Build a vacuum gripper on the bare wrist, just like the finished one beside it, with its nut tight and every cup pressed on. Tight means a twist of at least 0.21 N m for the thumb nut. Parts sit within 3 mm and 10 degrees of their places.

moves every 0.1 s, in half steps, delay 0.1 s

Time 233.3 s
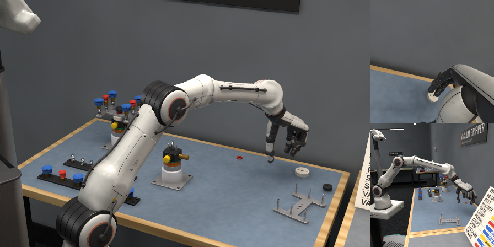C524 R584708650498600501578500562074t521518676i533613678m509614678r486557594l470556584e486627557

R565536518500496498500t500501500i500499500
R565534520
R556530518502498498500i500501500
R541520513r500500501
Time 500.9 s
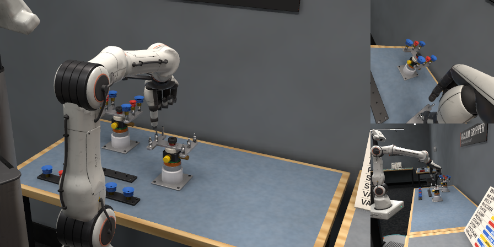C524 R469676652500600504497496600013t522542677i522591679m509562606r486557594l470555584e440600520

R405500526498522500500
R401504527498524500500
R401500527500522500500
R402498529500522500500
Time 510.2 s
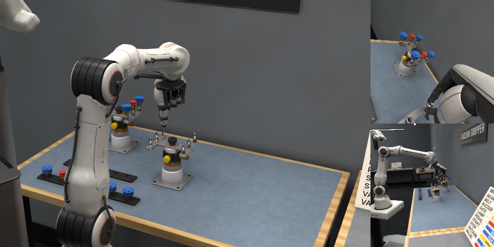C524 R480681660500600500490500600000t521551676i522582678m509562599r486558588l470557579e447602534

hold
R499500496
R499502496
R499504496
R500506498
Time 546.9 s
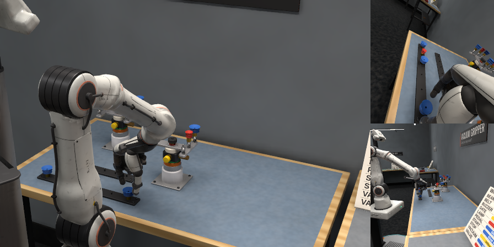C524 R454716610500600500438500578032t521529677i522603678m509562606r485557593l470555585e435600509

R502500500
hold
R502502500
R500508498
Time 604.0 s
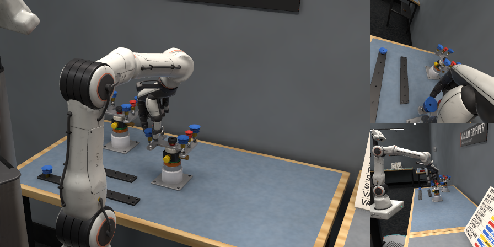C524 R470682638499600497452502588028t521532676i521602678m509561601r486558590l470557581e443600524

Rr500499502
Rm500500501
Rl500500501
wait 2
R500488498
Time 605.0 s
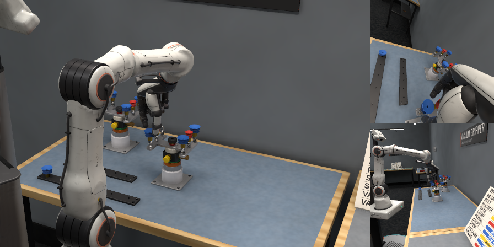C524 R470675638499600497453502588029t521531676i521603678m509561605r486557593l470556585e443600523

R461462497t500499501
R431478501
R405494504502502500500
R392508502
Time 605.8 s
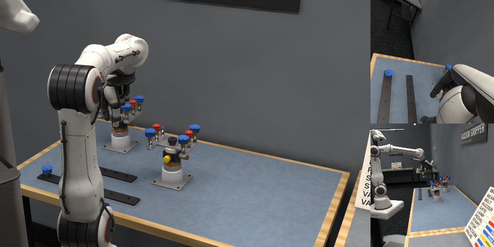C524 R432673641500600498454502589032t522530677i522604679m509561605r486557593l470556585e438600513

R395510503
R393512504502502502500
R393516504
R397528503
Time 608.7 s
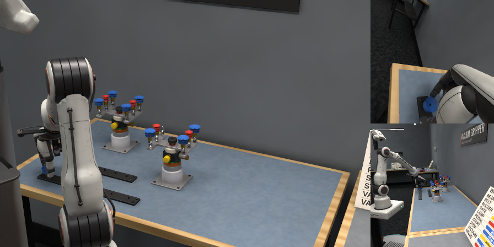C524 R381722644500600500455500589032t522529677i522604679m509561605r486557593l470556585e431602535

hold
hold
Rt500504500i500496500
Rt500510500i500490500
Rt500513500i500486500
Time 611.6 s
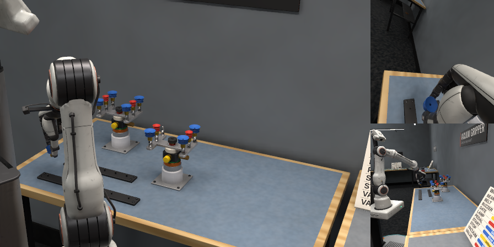C524 R389698646500600501455499589014t522542676i522591678m510564589r486560580l469559573e436600524

R550402509
R554402508
R562410507
R579432510498500500500
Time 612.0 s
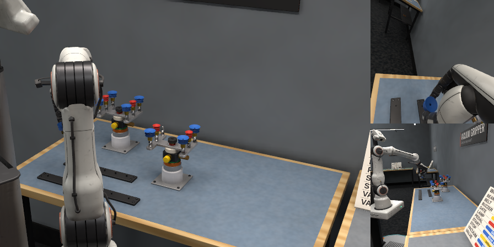C524 R401677648500600501455499589014t522542676i522591678m510564589r486560580l469559573e438600519

R594454513496500501500
R601476516
R603490517496498499500
R603500519
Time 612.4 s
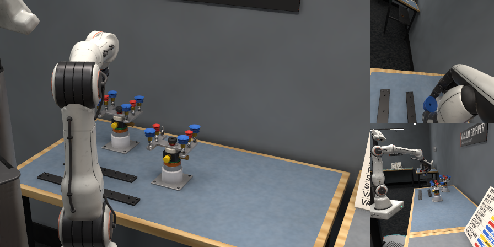C524 R422671651499600499455501589014t522542676i522591678m510564589r486560580l469559573e439600521

R604502523
R605500519498498500500
R606496513
R610496512498500498500
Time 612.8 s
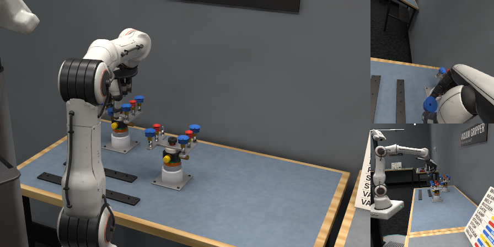C524 R444671655498600498453501588014t522542676i522591678m510564589r486560580l469559573e442601529

R610498514498500498500
R609502516
R605504517498498500500
R600508514496498501500
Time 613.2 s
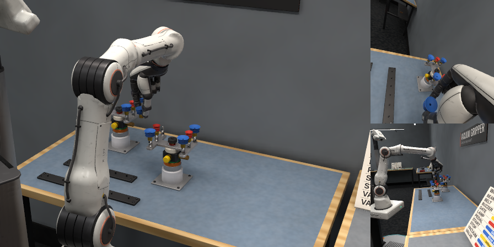C524 R465671658498600497453502588014t522542676i522591678m510564589r486560580l469559573e447603536

R587514510
R552520505
R516524501
R500522498
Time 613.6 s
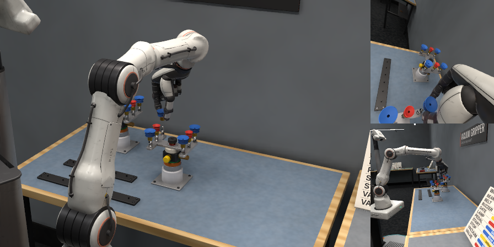C524 R480676660497600495452503588014t522542676i522590678m510564589r486560580l469559573e455607546

R495514497
R497506496
hold
hold
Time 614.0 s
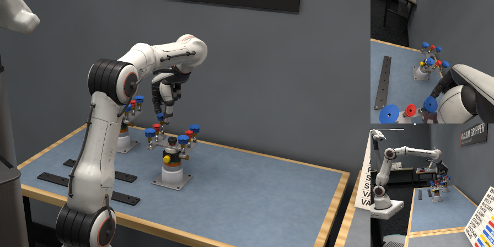C524 R480678660498600495452503588014t522542676i522590678m510564589r486560580l469559573e454607545

R499500496
R501504494
R501506494
R501506496
R502504498
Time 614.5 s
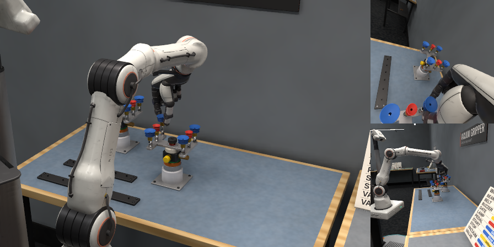C524 R480680660498600495452503588014t522542676i522590678m510564589r486560580l469559573e454607545

hold
hold
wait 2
R500496498t502514496i501488497r500501499l501501499
hold
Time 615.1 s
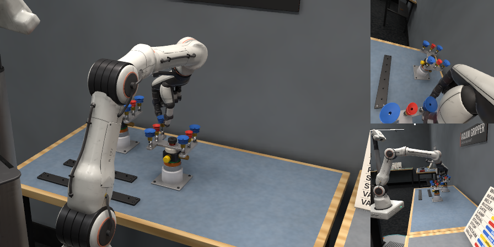C524 R480680660498600495452503588014t522542676i522591678m510564589r486560580l469559573e454607545

R500498498
hold
hold
R499498496
R499502496
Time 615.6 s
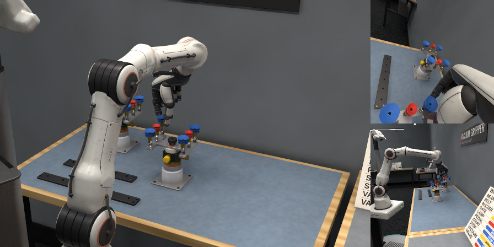C524 R480680660498600495452504588014t522543676i521591678m510564589r486561579l469560572e454607545

R499504496
R502506498
R502506498t500511498i502488497m499500499
R499508496
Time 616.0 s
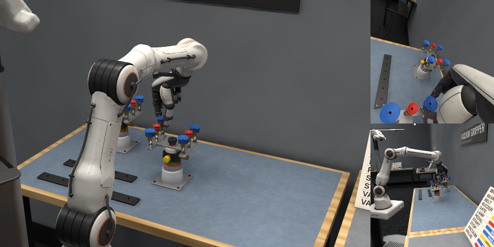C524 R480682660498600495452504588011t523544676i522590678m509564589r486561579l469560572e455607546

R499506496
R499504496
R499504496t501512497i502488497
R499504496
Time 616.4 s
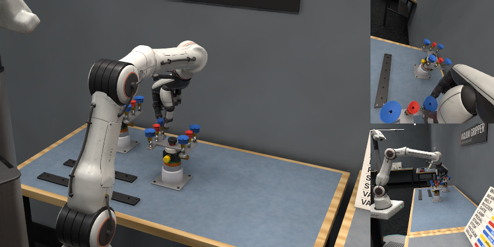C524 R480683660498600495452503588010t522545676i522588677m509564589r486561579l470560572e455607546

R499506496
R499506496
R499506496
R499508496t501511497i501490497
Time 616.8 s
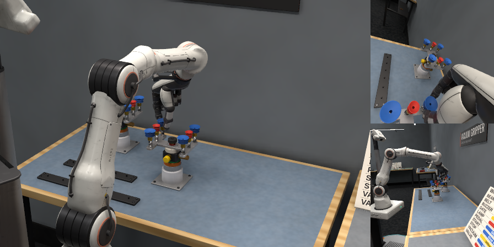C524 R480684660498600495452503588010t522545676i522588677m509564589r486561579l470560572e455607546

hold
Rt502510497
Rt502511497
Rt502512497i501489497
R497506496t502510498i501491498
R498504498t502508499i501494499
R498500498t502506499i501496499
R497498496t502505499i500497500m500500501r500500501l500500501
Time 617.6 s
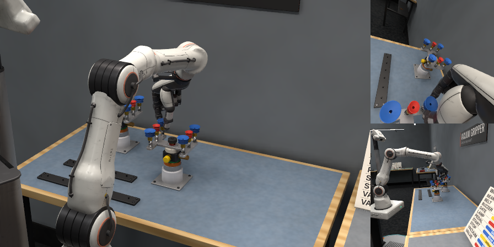C524 R480684660498600495452503588010t522544676i522588677m509564589r486561579l470560572e455607546

R499496496t502504499i500498500m500499502r500500502l500499502
Rt502503499i500498500m500499504r500499503l500499503
R497496496i500498499m500499505r500498504l500498503
Rt501502499i500499499m500499505r500498504l500498503
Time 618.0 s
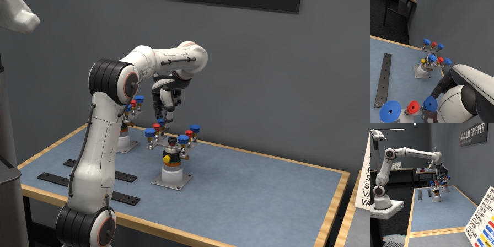C524 R480683660498600495452503588011t522544676i522589678m509563591r486560582l470559574e455607546

Rm500500505r500499504l501499503
Rt501502500i500499500m500500502r500500502l500500502
Rt500501500i500499500m500500499r500500499l500500499
Rt500499500i500500501m500500497r500500497l499501498
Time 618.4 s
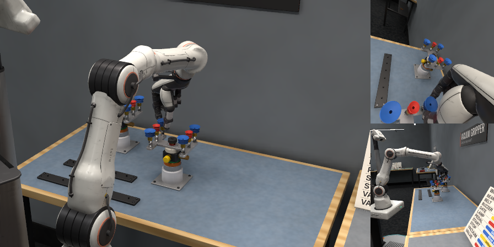C524 R480683660498600495452503588012t522543676i522590678m509562596r486559586l470557578e455607546

Ri500501500
Rt501498500i500502500l500500499
Rt501498500i500503500
Rt501495500i500506500m500500502r500500502l501499501
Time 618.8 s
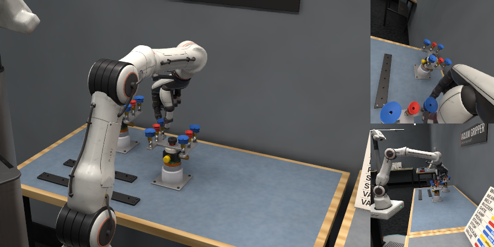C524 R480683660498600495452503588014t521541676i522590678m509562593r486559583l469558575e454607546

Rt500490500i500511500m500500503r500499506l501499505
Rt499491500m500500503r500499508l500499507
Rt499494500m500500503r500499507l500499506
Rm500500508r500499504l500499504
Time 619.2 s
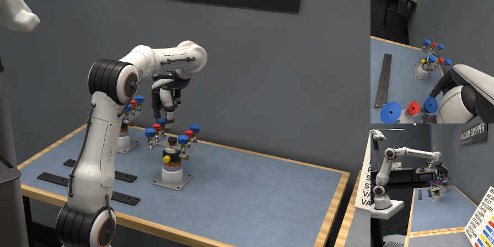C524 R480683660498600495452503588029t521531677i522602678m509562597r486558590l470556581e454607546

Ri500501500m500500508r500500503
Rm500499505
Rm500500502r500500501l500500501
hold
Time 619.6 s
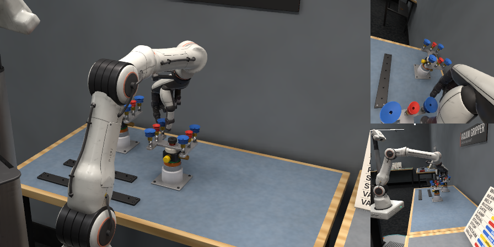C524 R480683660498600495452503588031t521530677i522603678m509562605r486557594l470556584e454607546

hold
R502488498
R499478496
R499466496
R499458496
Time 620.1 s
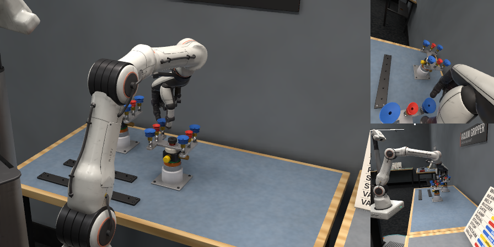C524 R480679660498600495452503588031t521530677i522603678m509562605r486557594l470556585e454607545

R501454494
R500454492t500497500i499502500
R499454484500504500500t500495500i499504500
R499454474500506500500t500498500i500502500
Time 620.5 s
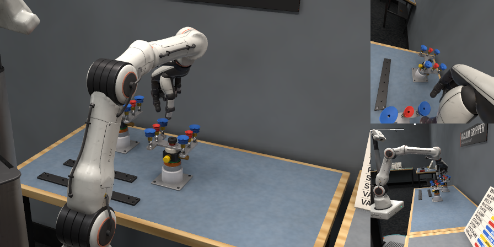C524 R480671659498600495453503588033t521529677i521604678m509562605r486557594l470556585e454606544

R500456455502508500500t500494500i500506500
R503456442502510498500t500498500i500502500
R504456436502512498500t500493500i500506500
R505458438502512500500t500498500i500501500
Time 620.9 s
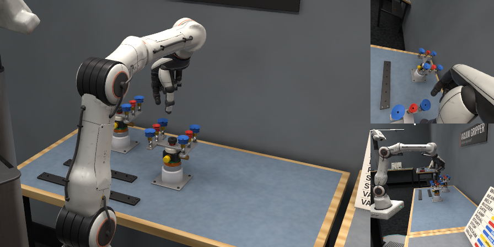C524 R480661648499600497460502592041t521523677i521610678m509562605r486557594l470556585e448602532

R503458438500512500500t500494500i500506500
R501458439500512498500t500499500i500501500
R501460441500512498500t500494500i500506500
R501462443500512500500t500499500i500501500
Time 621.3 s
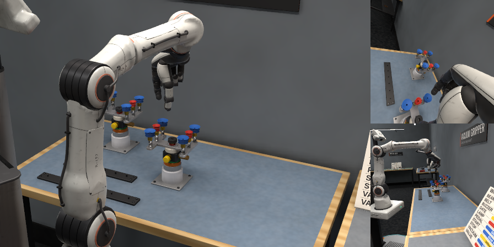C524 R481652635499600499469501595048t521519677i521614678m509562605r486557594l470556585e441600519

R503464442500512500500t500493500i500507500
R503462442500510498500t500498500i500502500
R501466453500508498500t500493500i500507500
R500476467498506500500t500490500i500510500
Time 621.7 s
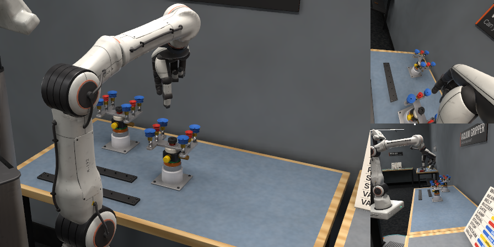C524 R481644624500600501477499597056t521513677i521620678m509562605r486557594l470556585e435600510

R499488484t500485500i500515500
Rt500483500i500516500
R502498500t501487500
R502498498500500500500t500486498i500511498
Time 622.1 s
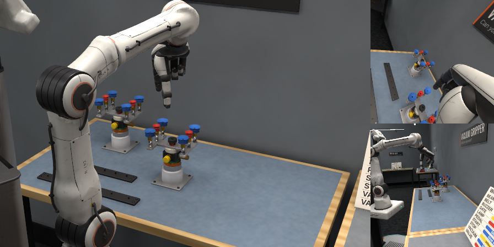C524 R481643622500600500478500598086t521493677i521639678m509562605r486557594l470556585e434600509

Ri500509498
Rt500494499
hold
hold
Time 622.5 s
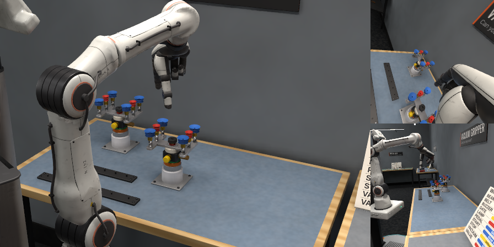C524 R481643622500600500478500598100t521484675i521648676m509562605r486557594l470556585e434600509

hold
hold
hold
hold
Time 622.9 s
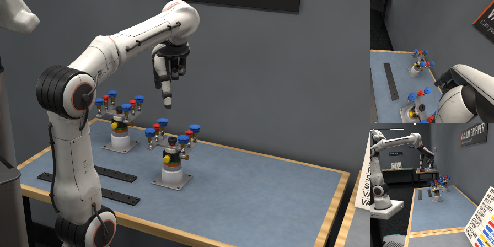C524 R481643622500600500478500598100t521484675i521648676m509562605r486557594l470556585e434600509

hold
hold
hold
hold
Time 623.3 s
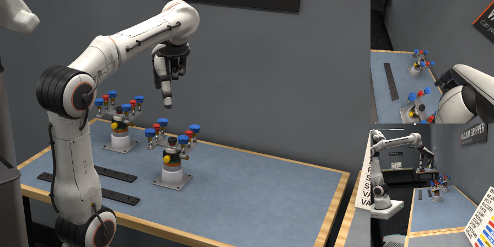C524 R481643622500600500478500598100t521484675i521648676m509562605r486557594l470556585e434600509

done
